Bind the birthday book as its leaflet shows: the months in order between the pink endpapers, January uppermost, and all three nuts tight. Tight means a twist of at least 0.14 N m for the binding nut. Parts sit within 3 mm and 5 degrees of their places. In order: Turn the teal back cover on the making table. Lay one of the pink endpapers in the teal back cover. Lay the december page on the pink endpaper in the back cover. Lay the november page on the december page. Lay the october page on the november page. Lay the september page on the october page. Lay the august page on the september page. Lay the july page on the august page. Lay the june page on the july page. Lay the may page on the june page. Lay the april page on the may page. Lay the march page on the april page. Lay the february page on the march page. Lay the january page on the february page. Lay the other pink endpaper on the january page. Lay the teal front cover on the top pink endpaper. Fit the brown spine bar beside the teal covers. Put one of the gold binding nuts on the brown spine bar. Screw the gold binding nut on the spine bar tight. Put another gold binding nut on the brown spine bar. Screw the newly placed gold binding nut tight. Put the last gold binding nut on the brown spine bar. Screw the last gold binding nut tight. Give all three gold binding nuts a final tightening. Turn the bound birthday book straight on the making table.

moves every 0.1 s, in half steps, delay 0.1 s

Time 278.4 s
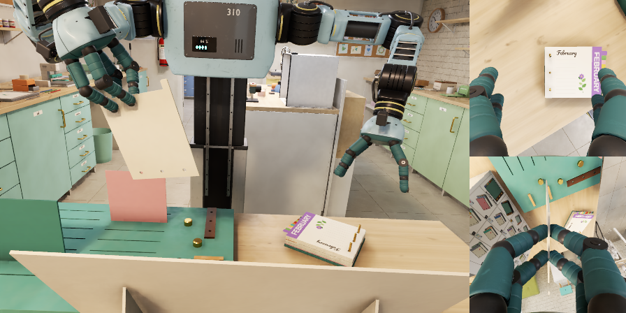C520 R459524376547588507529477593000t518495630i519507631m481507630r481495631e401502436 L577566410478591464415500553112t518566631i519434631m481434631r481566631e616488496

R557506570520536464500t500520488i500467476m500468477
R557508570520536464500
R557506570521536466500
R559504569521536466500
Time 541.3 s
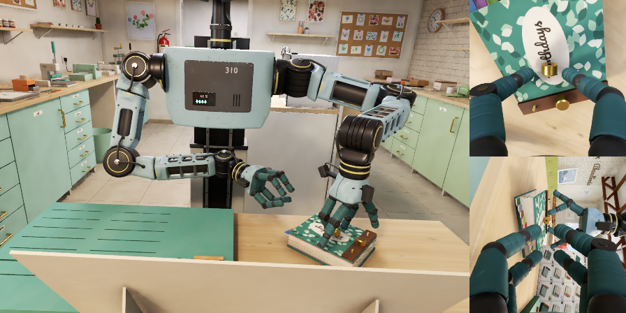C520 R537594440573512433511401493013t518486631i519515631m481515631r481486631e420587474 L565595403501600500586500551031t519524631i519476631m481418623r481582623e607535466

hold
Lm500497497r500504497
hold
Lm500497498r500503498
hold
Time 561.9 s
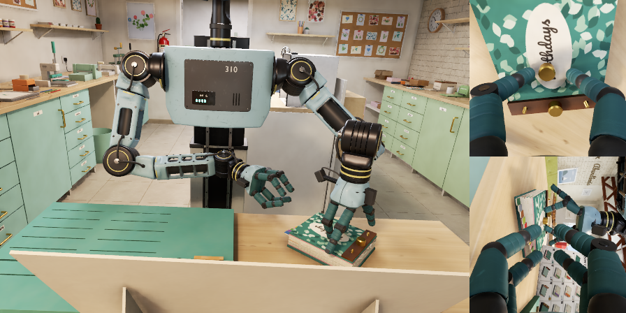C520 R537594440573512433510401493013t518486631i519515631m481515631r481486631e420587474 L566598404501600500575500566036t517530633i519478631m481414620r481586620e594565471

Lt500499500
Lt502495500
Lt503492500
L499500503t503489499
L496498501t502489499
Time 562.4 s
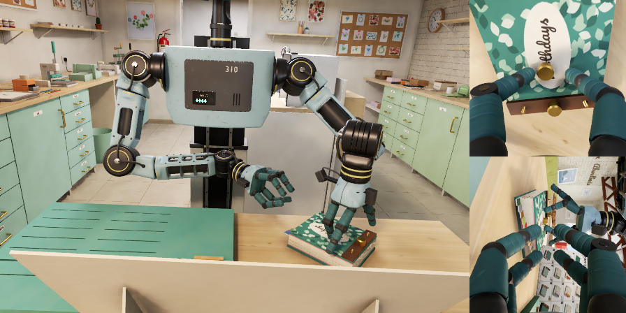C520 R537594440573512433511401493013t518486631i519515631m481515631r481486631e420587474 L566598404501600500575499566033t518526633i519478631m481414620r481586620e594565471

Lt501493499
L496496499t499501500
L496496499t498507500
Lt499505500
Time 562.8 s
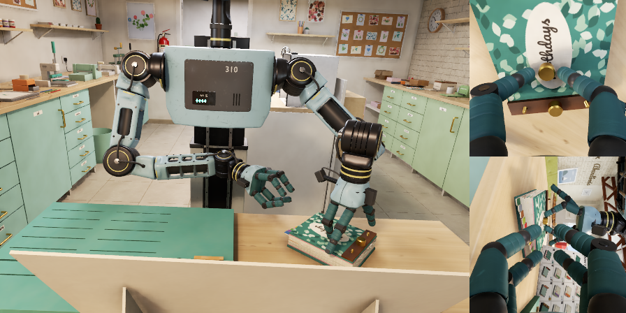C520 R537594440573512433511401493013t518486631i519515631m481515631r481486631e420587474 L566597404501600500575500566026t519520632i519478631m481414620r481586620e594565471

hold
Lt500500499
Lt500499499
hold
hold
L499502503
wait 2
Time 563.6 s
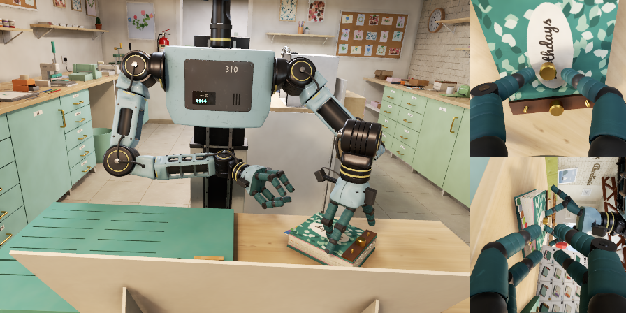C520 R537594440573512433511401493013t518486631i519515631m481515631r481486631e420587474 L566597404501600500575500566029t518523631i519478631m481414620r481586620e594565471

hold
hold
Lt500494500i500503500
hold
Li500503500
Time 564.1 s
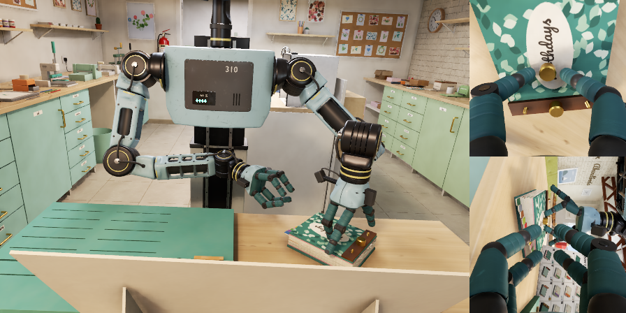C520 R537594440573512433511401493013t518486631i519515631m481515631r481486631e420587474 L566598404501600500575500566025t518520631i519479631m481414620r481586620e594565471

Li500503500
Li500503500
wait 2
Li500502500
Li500503500
hold
Lt501499500i500503500
hold
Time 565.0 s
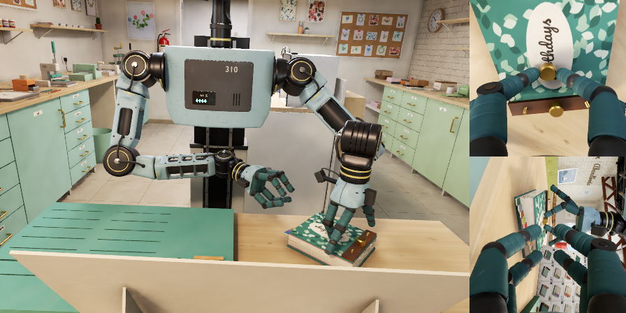C520 R537594440573512433511401493013t518486631i519515631m481515631r481486631e420587474 L566598404501600500575500566018t518517631i519483631m481414620r481586620e594565471

hold
Lt500498499i500502499
L499496503
L498492501t499497499i500500499
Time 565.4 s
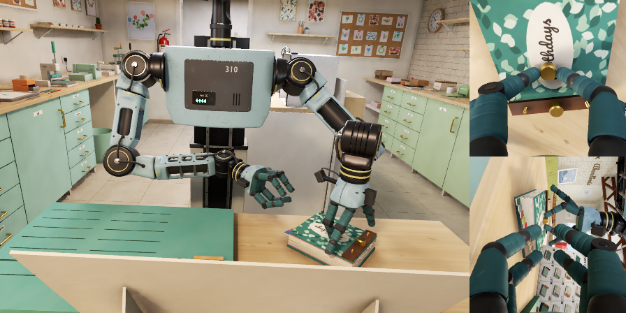C520 R537594440573512433511401493013t518486631i519515631m481515631r481486631e420587474 L566598404501600500575500566017t519517631i519484632m481414620r481586620e594565471

L498490501
hold
hold
L499496503
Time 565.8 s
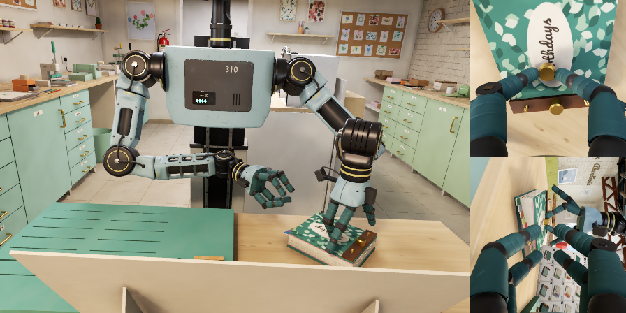C520 R537594440573512433510401493013t518486631i519515631m481515631r481486631e420587474 L566597404501600500575500566018t518516631i519482631m481414620r481586620e594565470

hold
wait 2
L501494502e506492498
L503492503
L506486506e517482501
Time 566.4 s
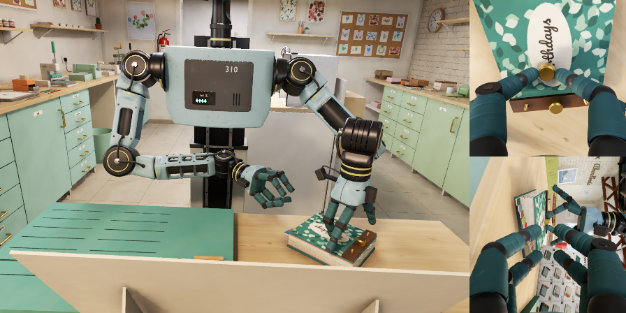C520 R537594440573512433510401493013t518486631i519515631m481515631r481486631e420587474 L566596404501600500575500566018t518516631i519482631m481414620r481586620e594565470

L509484510
L514482510e525474507
L519482513
L523486514e529470514
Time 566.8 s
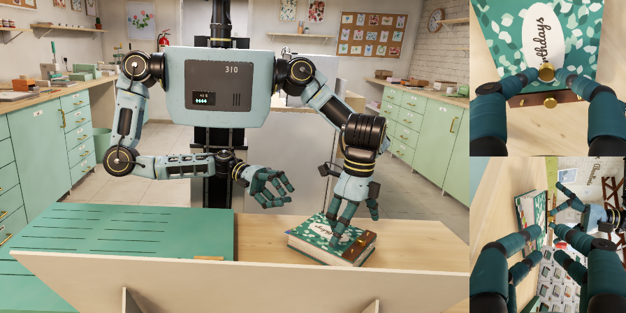C520 R537594440573512433510401493013t518486631i519515631m481515631r481486631e420587474 L568594405501600500575500566018t518516631i519482631m481414620r481586620e597562471

L526490515
L528494516
L528496514
L528496514
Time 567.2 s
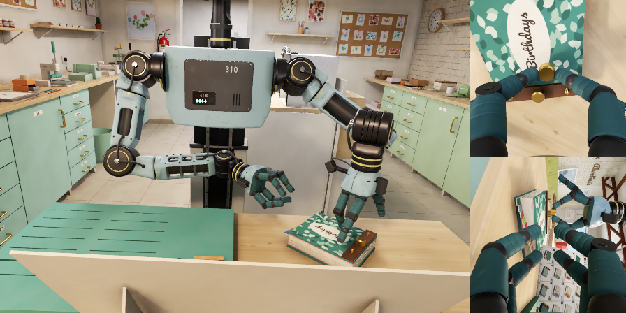C520 R537594440573512433511401493013t518486631i519515631m481515631r481486631e420587474 L572593407501600499575500566018t518516631i519482631m481414620r481586620e602558474

L525496513
L523496514
L519496513
L516496512
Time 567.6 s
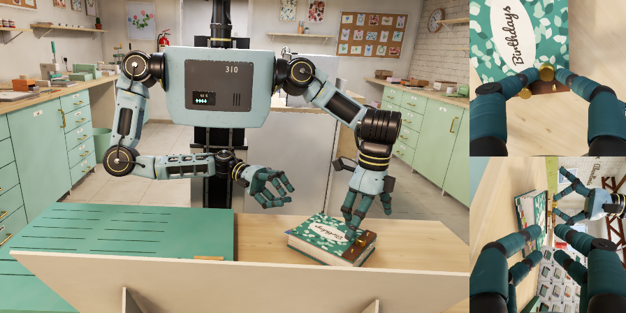C520 R537594440573512433511401493013t518486631i519515631m481515631r481486631e420587474 L577592409500600500575500566018t518516631i519482631m481414620r481586620e604556477

L511498509
hold
hold
hold
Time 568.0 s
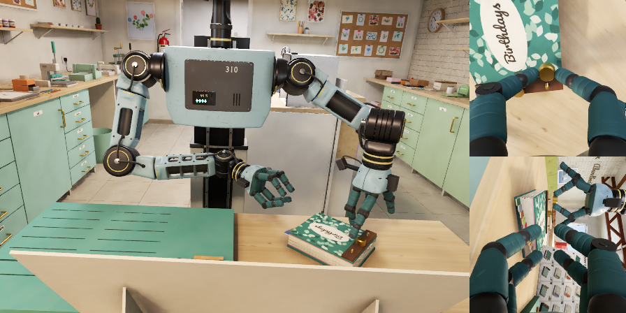C520 R537594440573512433511401493013t518486631i519515631m481515631r481486631e420587474 L579592410501600500575500566018t518516631i519482631m481414620r481586620e606554479

L499498503
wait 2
L501498497
L504500492
L508500487
L514500483
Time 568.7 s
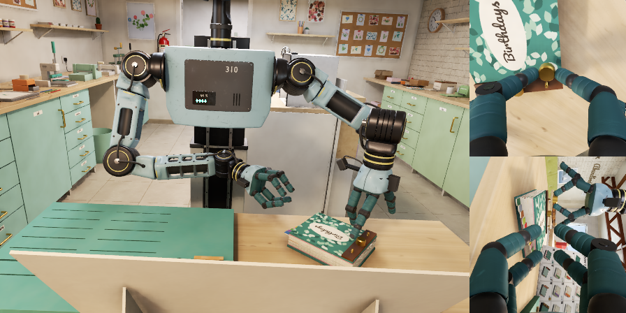C520 R537594440573512433511401493013t518486631i519515631m481515631r481486631e420587474 L579592410501600500575500566018t518516631i519482631m481414620r481586620e606554479

L517502482
L517502482
L516504483
L512504484
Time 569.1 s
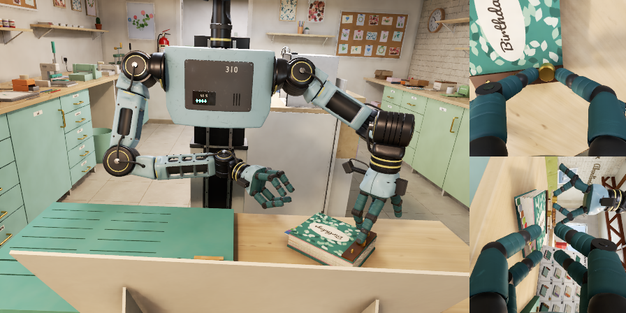C520 R537594440573512433511401493013t518486631i519515631m481515631r481486631e420587474 L582593407500600500575500566018t518516631i519482631m481414620r481586620e605555477

L507504489
L504502492
hold
hold
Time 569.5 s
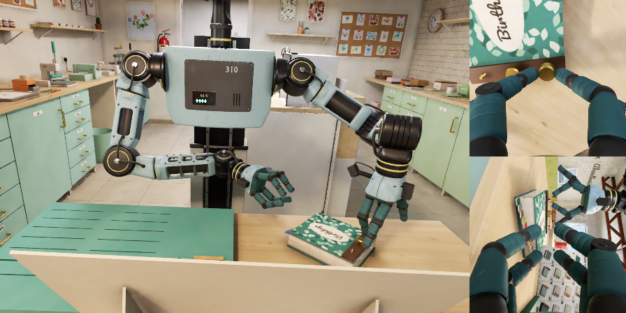C520 R537594440573512433511401493013t518486631i519515631m481515631r481486631e420587474 L584594404500600500575500566018t518516631i519482631m481414620r481586620e604555476

hold
L499500503
L499502503
L499504503
L499504503
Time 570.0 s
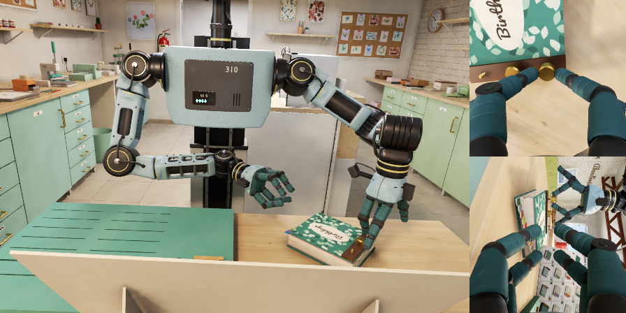C520 R537594440573512433511401493013t518486631i519515631m481515631r481486631e420587474 L584594404501600500575500566018t518516631i519482631m481414620r481586620e604555476

L499504503
L498504501
L498504501
L498504501
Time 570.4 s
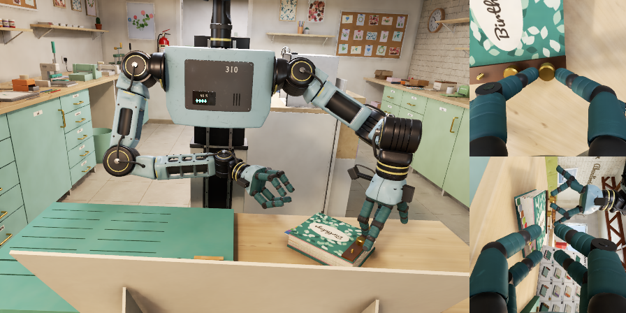C520 R537594440573512433511401493013t518486631i519515631m481515631r481486631e420587474 L584595404501600500575500566018t518516631i519482631m481414620r481586620e604555476

hold
Lt501502501i500502500
Lt501503501i500503500
Lt501503501
Lt500501500i500503500
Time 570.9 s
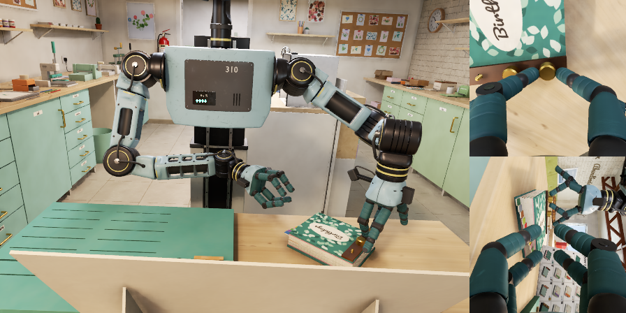C520 R537594440573512433510401493013t518486631i519515631m481515631r481486631e420587474 L584596404501600500575500566019t519518632i519483631m481414620r481586620e604555476

Lt500499500
Li500501500m500506504r500494504
Li500500499
Lm500506504r500494504
Li500500499m500506504r500494504
Lm500505503r500494503
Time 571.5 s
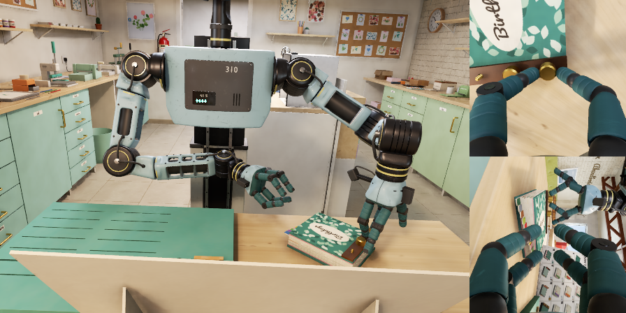C520 R537594440573512433511401493013t518486631i519515631m481515631r481486631e420587474 L584596404501600500575500566018t519517632i519483631m481419624r481581624e604555476

Li500501499
Li500502499r500497501
Li500503500m500502501r500496502
Lm500502501r500496502
Lm500502501r500496502
Li500502500r500497501
Lm500502501
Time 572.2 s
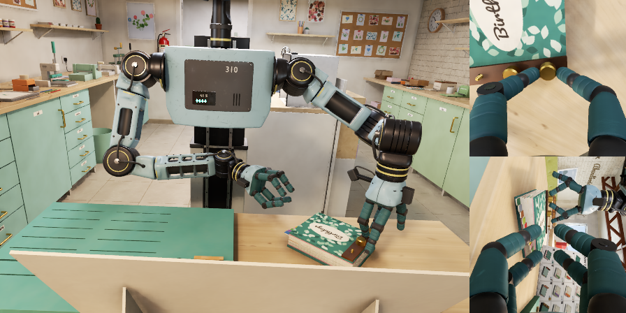C520 R537594440573512433510401493013t518486631i519515631m481515631r481486631e420587474 L584596404501600500575500566018t519517632i519483631m481425627r481572628e604555476

Li500502500r500498500
Lr500498501
Lr500497501
R501498496503500503500 Li500502499m500501500r500497501
R505498490509498508500
R511496482513498515500 Li500500499m500501500r500498500
R516494476517496520500 Lm500502501r500498501
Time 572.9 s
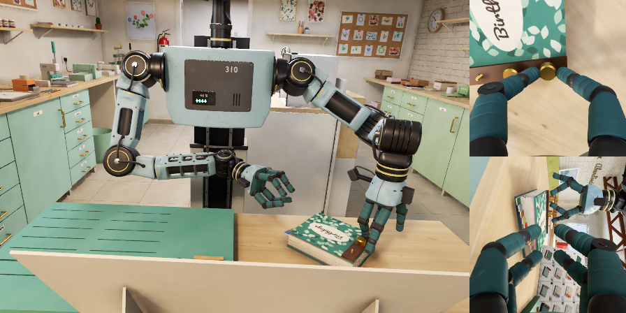C520 R537594440573515434512401491013t518486631i519515631m481515631r481486631e420587473 L584596404501600500575500566018t519517632i519483631m481427628r481567630e604555476

R520494469520496525500 Li500500499m500503501r500498500
R522494464525496528500 Lr500498500
R525492459528496531500e546468433 Li500501499r500498500
R527492458528494531500 Li500502500m500502500r500497500
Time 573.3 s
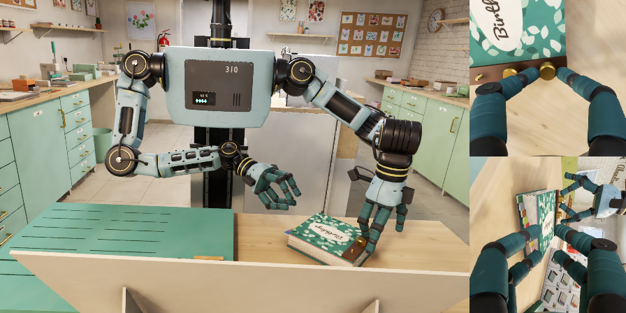C520 R541593434571531437525405481013t518486631i519515631m481515631r481486631e425584466 L584596404501600500575500566019t519517632i519482631m481430629r481564630e604555476

R527490458529494533500 Li500503501r500497501
R525490459529494533500 Lm500502501r500497501
R525490461529494533500 Lm500503501r500497500
R524490461529496533500 Lm500503501r500498500
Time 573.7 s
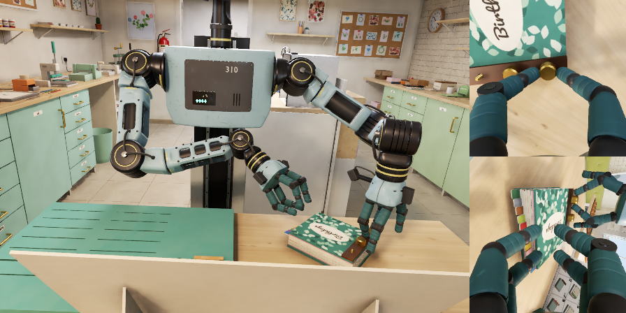C520 R545593427565553446542415468013t518486631i519515631m481515631r481486631e434578456 L584596404501600500575500566018t519517632i519483632m481432629r481561631e604555476

R524490463527496532500 Li500502499r500498500
R523490466523496528500 Li500500499m500502500r500497500
R521502473519496521500 Li500498499m500502500
R517514480512498513500 Li500498499m500502500
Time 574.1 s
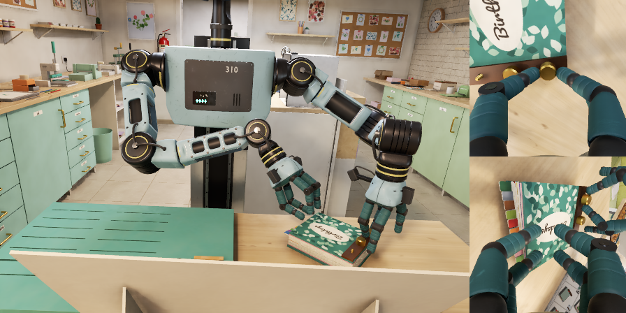C520 R549592421555572457557430457013t518486631i519515631m481515631r481486631e444571450 L584596404501600500575500566018t519517632i519483632m481435630r481558631e604555476

R510522486 Lm500503500r500499500
R508522491 Li500501500m500503501
R503518497 Lm500503500
R502514499500500500500 Lm500503500
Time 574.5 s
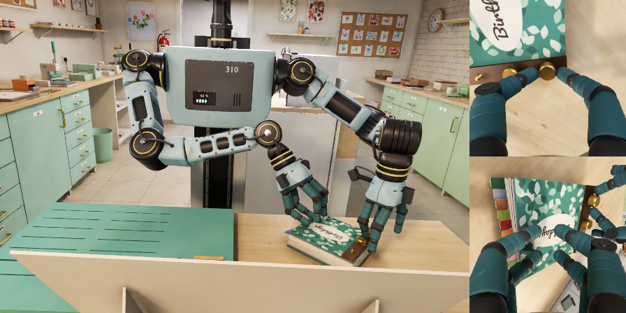C520 R552595418551577461562436454013t518486631i519515631m481515631r481486631e449568449 L584596404501600500575500566019t519517632i519482631m481438630r481556631e604555476

R500512500 Lm500503500
R498514501t500498500 Lm500503500
Rr500497501 Lm500503500
R498512501t501496501 Li500501500
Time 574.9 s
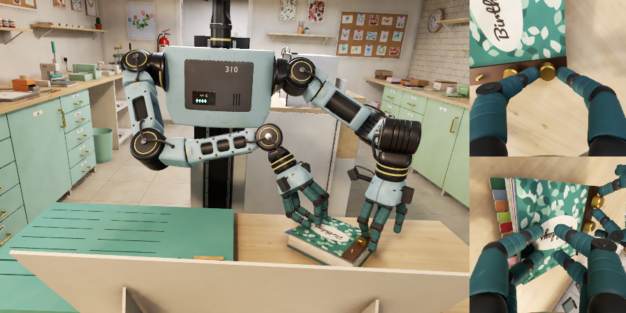C520 R552597418551577462562436454011t518488630i519515631m481515631r481488630e449569449 L584596404501600500575500566019t519517632i519482631m481441631r481556631e604555476

Rt501494502r500494502 Li500502500
Rt501493503r500493503
Rt501492503r500492503
Rt501491503r500491503 Li500502499
Rt500490504r500490504
Rr500489504 Li500503498
Rt500489504r500489504 Lt499498499i500504499
Rt500488504r500488504
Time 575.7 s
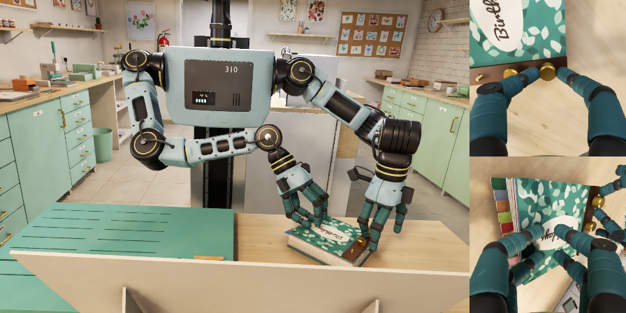C520 R552597418551577462562436454010t519489630i519515631m481515631r481489630e449569449 L584596404501600500575500566018t519517632i519483631m481444631r481556631e604555476

Rr500488504 Lt499497499i500503500
Rt500487504r500487504 Lt500496499i500503500
Rr500487503 Lt500495499i500503500
Rt500487503r500486503 Lt501494499
Rt501486503 Li500504499
Rr500486503 Li500505498
Rt501486503r500485503
Rt500485503
Rr500485504
Rr500485504
Rt500485504r500484504
hold
Rt501484504 L498498501500502500500
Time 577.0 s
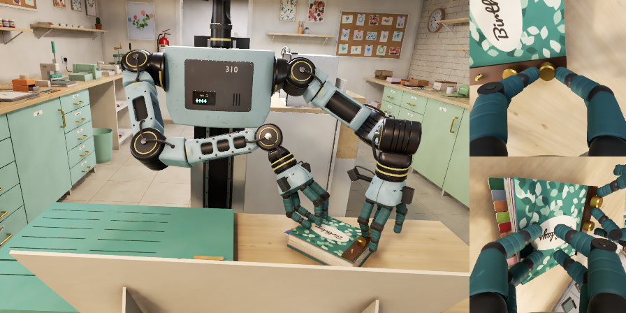C520 R553597418551577461561436454013t519486631i519515631m481515631r481486631e449569449 L584596404501600500575500566016t519515632i519483631m481444631r481556631e604555476

Rr500484504 L496498499500514500500
L494498500500530500500
Rr500483504 L491498499500548500500
Rt500484504 L489498497500564500500
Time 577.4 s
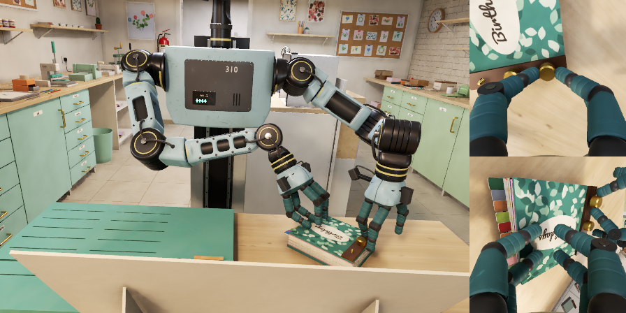C520 R553596418551577461561436454013t519486631i519515631m481515631r481486631e449569449 L584596404501600500580500560016t519515632i519483631m481444631r481556631e604555476

L486498496500580500500
L484498495500594500500
Rt500484503 L482498497500602500500
L482498502500606500500
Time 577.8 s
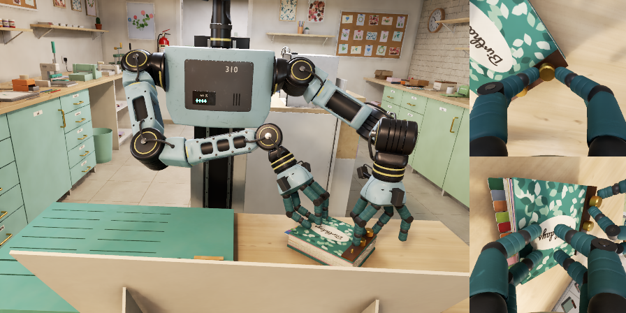C520 R553596418552576461561436454013t519486631i519515631m481515631r481486631e449569449 L582596403501600499597500522016t519515632i519483631m481444631r481556631e604554475

Rt501483503r500483503 L480498504500608500500
L481498506500608500500
L482498510500608500500
L483498512500608500500
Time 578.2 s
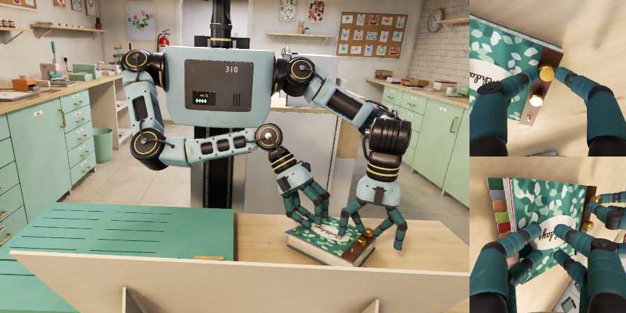C520 R553596418551576461561436454013t519485631i519515631m481515631r481485631e449569449 L579596403500600499589499455016t519515632i519483631m481444631r481556631e605551474

Rr500483504 L486500515500608500500
L486500517500608500500
Rr500482504 L489500518500608500500
Rt500483504 L491500518500608500500
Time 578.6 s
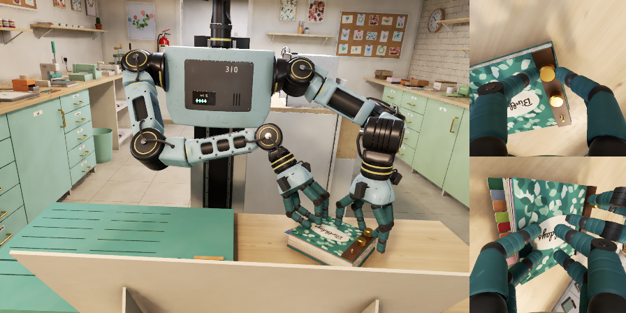C520 R553596418552576461561436454014t519485631i519515631m481515631r481485631e449569449 L577596405500600499546499411015t519515632i519484631m481444631r481556631e607549475

L495500518500608500500
L498498520500608500500
L500498521502608499500
L504498520502608499500
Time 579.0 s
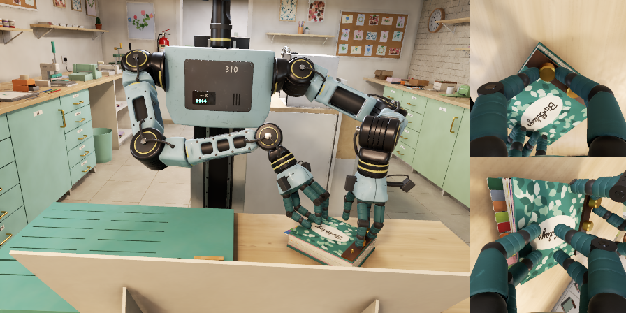C520 R553596418552576461561435454014t519485631i519515631m481515631r481485631e449569449 L576596408499600499486499401015t519515632i519484631m481444631r481556631e609546477

L506498519500608500500
L509498516500608500500
L511498515500608500500
L514498512500608500500
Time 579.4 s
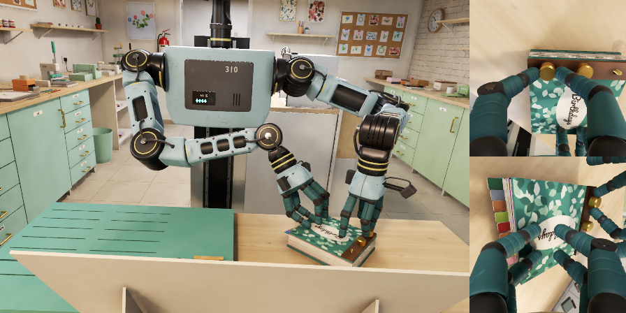C520 R553596418552576461561435454014t519485631i519515631m481515631r481485631e449569449 L576596410499600500436499423015t519515632i519483631m481444631r481556631e611543479

L516498510500608500500
L517498507500608500500
L516498505500608500500
L518498503500608500500
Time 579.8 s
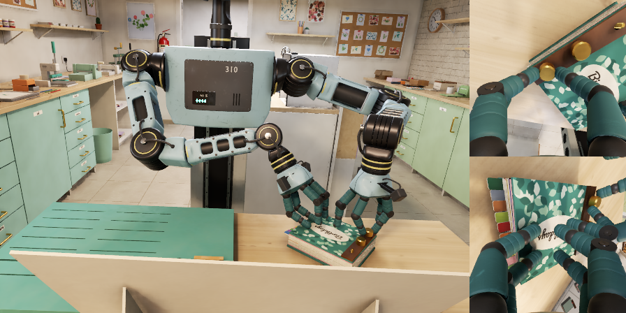C520 R553596418552576461561435454014t519485631i519515631m481515631r481485631e449569449 L579596412499600500402499482015t519515632i519483631m481444631r481556631e612540481

L516500499500608500500
L518500497500608500500
L517498493500608500500
L516498491499608498500
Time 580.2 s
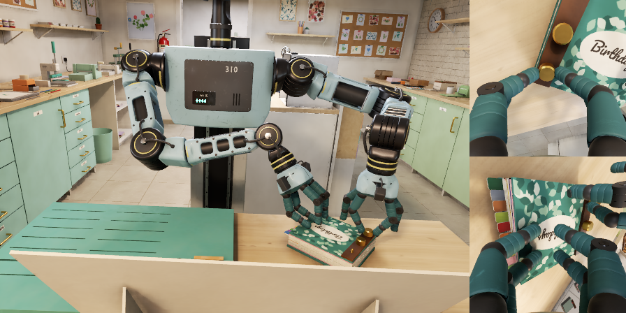C520 R553596418552576461561435454014t519485631i519515631m481515631r481485631e449569449 L582596412500600501410499543015t519515632i519483631m481444631r481556631e613539482

Rt500484503 L513500488499608498500
Rr500483503 L510500486499610498500
L508500485500610500500
L507498483500606500500
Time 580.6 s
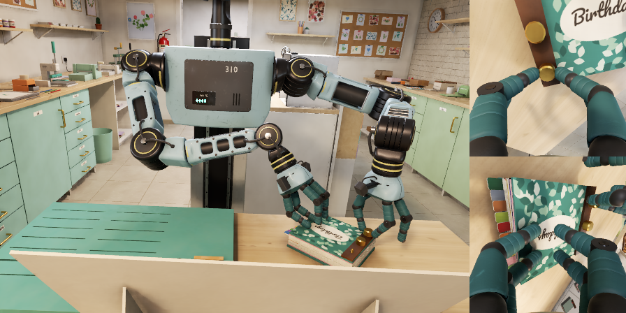C520 R553596418552576461561435454014t519485631i519515631m481515631r481485631e449569449 L585596410501600501452500588015t519515632i519483631m481444631r481556631e612539481

L503498484500598500500
L502498485500586500500
L498500488500570500500
L497500490500554500500
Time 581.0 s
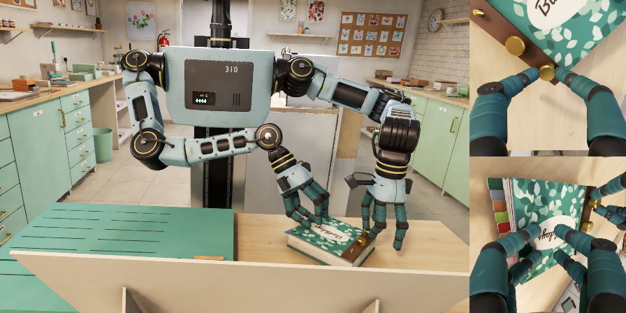C520 R553596418552576461561436454014t519485631i519515631m481515631r481485631e449569449 L585596408501600501505499600015t519515632i519483631m481444631r481556631e612540479

L498500494500534500500
hold
hold
hold
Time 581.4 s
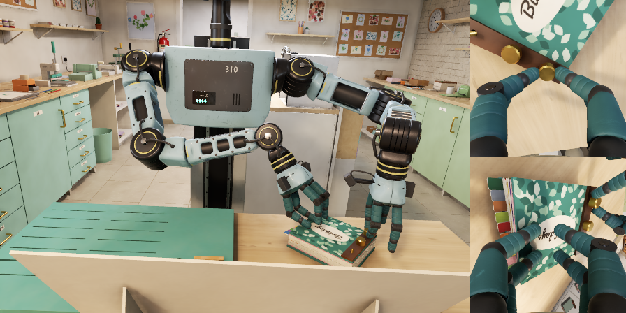C520 R553596418552576461561436454014t519485631i519515631m481515631r481485631e449569449 L585596407501600501524499597015t519515632i519483631m481444631r481556631e611540478

hold
Lt500505499i500496500
Lt500504499
Lt500504498
Lt500506500i500498500
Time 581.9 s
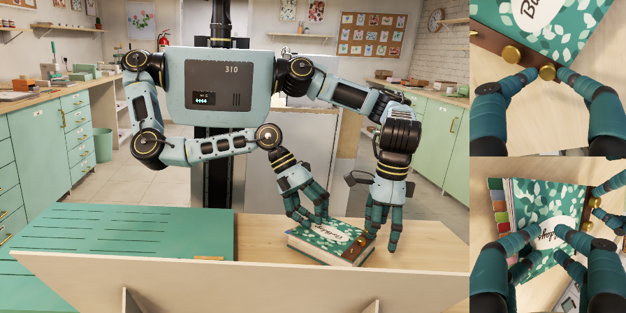C520 R553596418552576461561436454014t519485631i519515631m481515631r481485631e449569449 L585596407501600500524499597022t519518631i519480631m481444631r481556631e611540478

Lt500503501
Lt499501501
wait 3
L498498501
L498498501500498500500
L499498503500484500500
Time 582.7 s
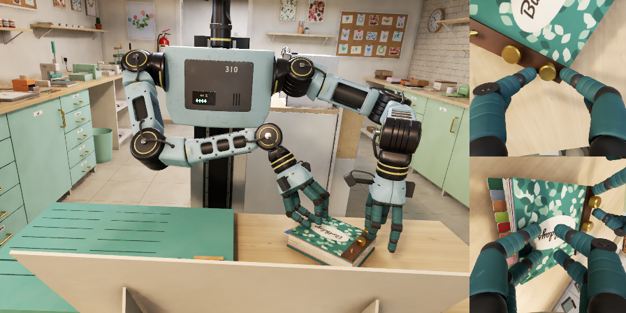C520 R553596418552576461561436454014t519485631i519515631m481515631r481485631e449569449 L585596407501600501524499597026t518521631i519479631m481444631r481556631e611540478

L500500506500466500500
L499500511500442500500
Rt501484503 L498498513500422500500
L497498516500400500500
